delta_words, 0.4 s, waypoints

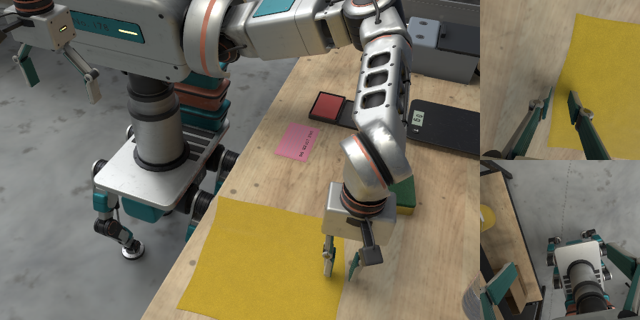R -358 506 729, 0 100 0, -92 0 38, 144. L 176 650 409, 0 100 0, -97 0 25, 30. Camera 1580, 0 69 72, 100 0 0

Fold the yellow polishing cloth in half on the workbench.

R right 0 L right 1 down 12 tipaway 0
